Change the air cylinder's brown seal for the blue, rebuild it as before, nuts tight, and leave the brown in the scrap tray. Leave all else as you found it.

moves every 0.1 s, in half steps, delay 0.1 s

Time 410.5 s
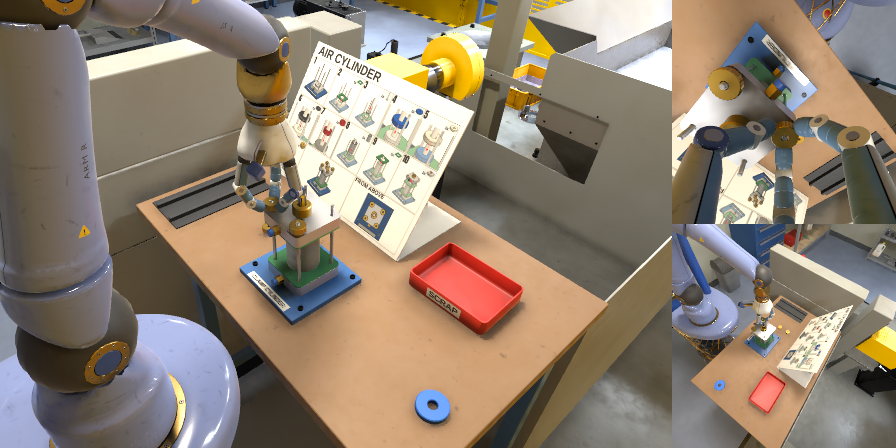C539 R478621406500600500417500556021t500482646i517510646m484509645e446523340

Rt500512495i484491492m516493492
Rt500505498i493496497m507497497
Rt500500499i500499500m500500501
Rt500499500i501500500m499500500
Rt500499499i501501499m499501499
Rt500498500i501501499m499501499
Rt500497500i502502500m498502500
Ri502501500
Rt500498500m497502500
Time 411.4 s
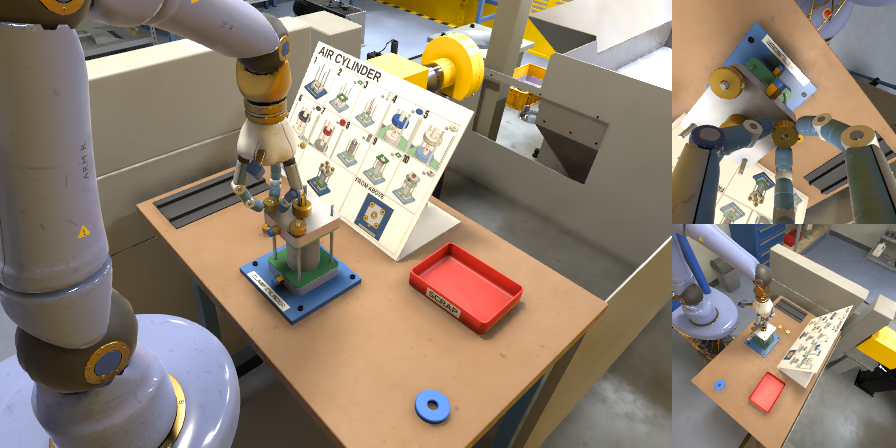C539 R478621406500600500417500556029t500478646i521512646m481511646e446523340

Rt500497500i501501500m497502500
Rt500497501i501501501m497501501
R500500498500528500500i501501501m498501501
R500500498500566500500
R500500500500586500500
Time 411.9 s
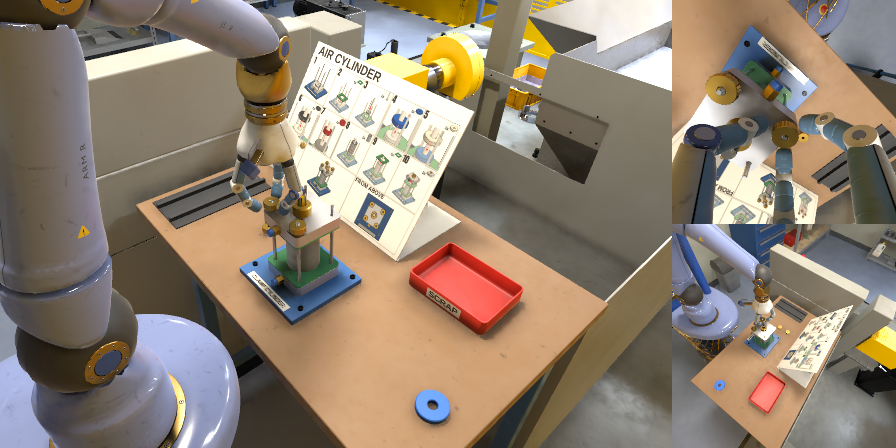C539 R478621406500600500433500574035t500474647i522513647m478513647e446523340

R498500502500592500500
R500500500500592500500
R500500498500590500500
R500500500500562500500
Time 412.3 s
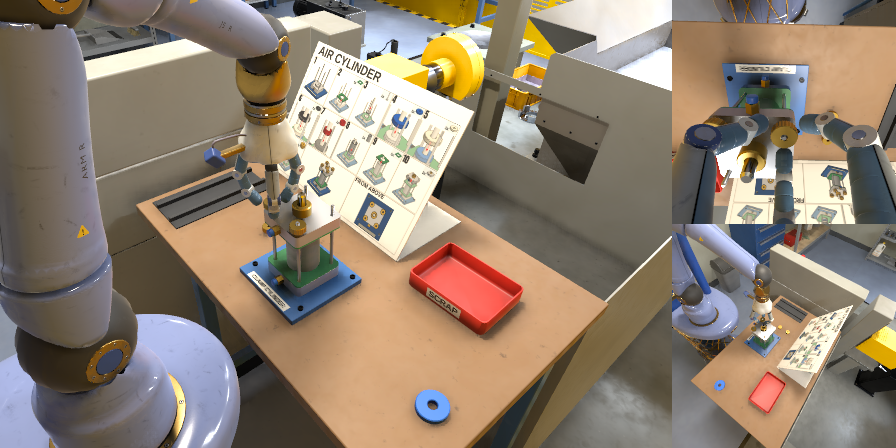C539 R478621406500600500496500600035t500474647i522513647m478513647e446523340

R500500500500526500500
hold
hold
R500498500
hold
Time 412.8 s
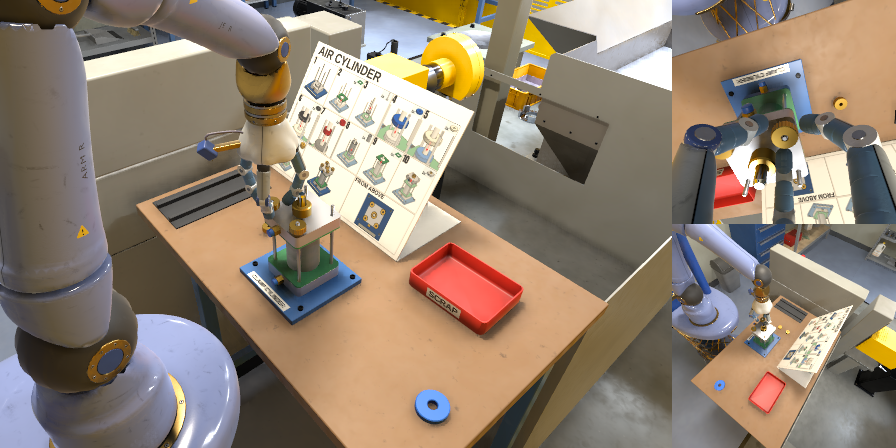C539 R478621406500600500508500600035t500474647i522513647m478513647e446523340

Rt500504500i497498500m503498500
Rt500505500i496497500m504498500
Rt500505500i496497500m504497500
Rt500502499i497498499m503498499
Rt500512495i485492493m515491493
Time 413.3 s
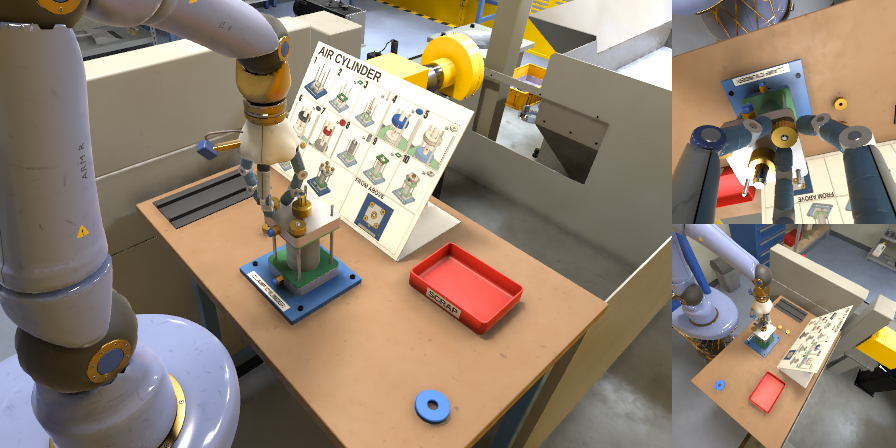C539 R478621406500600500508500600026t500479647i518510647m482510647e446523340

Rt500518492i478488488m521488488
R500500500500488500500t500516493i480489489m519489489
R500498500500454500500t500514494i482490490m517490490
R500498500500422500500t500513494i484490491m516491491
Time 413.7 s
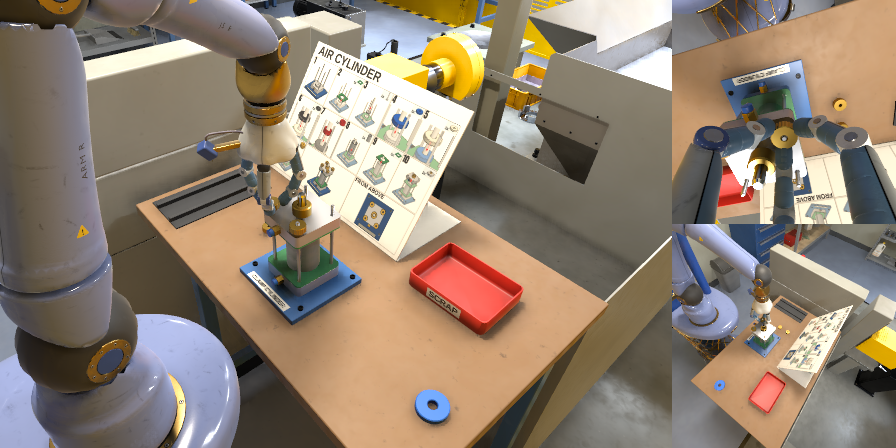C539 R478621406500600500499500600021t500482646i516510646m484509646e446523340

R500498500500408500500i484489490m517490490
R500500500500406500500t500514493i483489490m518490490
R502500500500408500500
R502500500500422500500
